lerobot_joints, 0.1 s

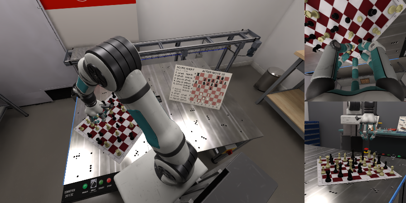R joints -18 30 108 0 42 -73, 546 155 189, 0 0 -100, 0 100 0, 34, tips 0 -25 147, 24 -8 147, 15 20 146, -15 20 146, -24 -8 147. Torso joints 762. Base. Camera 4 144 902, 50 -36 -78, -58 -81 0
{"j1.pos": -17.5, "j2.pos": 29.7, "j3.pos": 108.4, "j4.pos": 0.0, "j5.pos": 41.9, "j6.pos": -72.6, "grip.pos": 21, "thumb_x.pos": 0.0, "thumb_y.pos": -25.2, "thumb_z.pos": 146.9, "index_x.pos": 23.8, "index_y.pos": -7.6, "index_z.pos": 146.7, "middle_x.pos": 14.5, "middle_y.pos": 20.1, "middle_z.pos": 146.5, "ring_x.pos": -14.5, "ring_y.pos": 20.1, "ring_z.pos": 146.5, "little_x.pos": -23.8, "little_y.pos": -7.6, "little_z.pos": 146.7, "t1.pos": 762.1, "forward.pos": 0.0, "left.pos": 0.0, "turn_left.pos": 0.0}

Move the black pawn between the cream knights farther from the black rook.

{"j1.pos": -14.4, "j2.pos": 28.4, "j3.pos": 110.8, "j4.pos": 0.2, "j5.pos": 40.6, "j6.pos": -76.1, "grip.pos": 19, "thumb_x.pos": 0.0, "thumb_y.pos": -21.7, "thumb_z.pos": 146.9, "index_x.pos": 20.8, "index_y.pos": -7.1, "index_z.pos": 146.7, "middle_x.pos": 12.5, "middle_y.pos": 17.6, "middle_z.pos": 146.5, "ring_x.pos": -12.5, "ring_y.pos": 17.6, "ring_z.pos": 146.5, "little_x.pos": -20.8, "little_y.pos": -6.6, "little_z.pos": 146.7, "t1.pos": 762.1, "forward.pos": 0.0, "left.pos": 0.0, "turn_left.pos": 0.0}
